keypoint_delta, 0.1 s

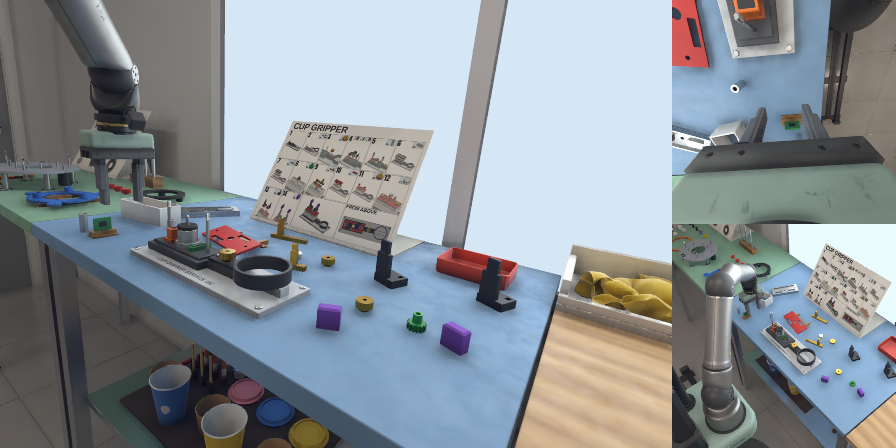R -401 154 687, 0 100 0, -58 0 -81, 50. Base. Camera 246, 2 25 97, 100 -8 0

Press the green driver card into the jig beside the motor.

R465516514499500501500500500
